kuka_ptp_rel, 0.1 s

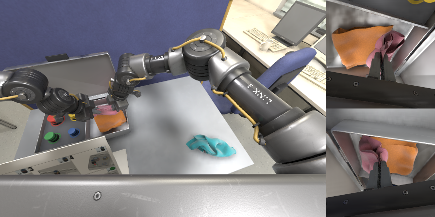R joints 92 -19 -111 72 -42 3 61, 475 248 80, 6 48 -88, -82 -47 -32, 3. L joints 102 61 -123 132 -50 -27 80, 454 326 78, 40 -15 -91, 87 37 32, 4. Torso joints 714. Base. Head 0 56. Camera 121 1 598, 56 0 -83, 0 -100 0

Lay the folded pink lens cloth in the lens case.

R: PTP_REL {A1 -0.42, A2 0.11, A3 -0.51, A4 1.07, A5 0.52, A6 -1.01, A7 -0.02}
R: GRIP(1.2)
L: PTP_REL {A1 -1.52, A2 0.31, A3 0.16, A4 0.75, A5 0.67, A6 -1.93, A7 -0.37}
L: GRIP(2.1)
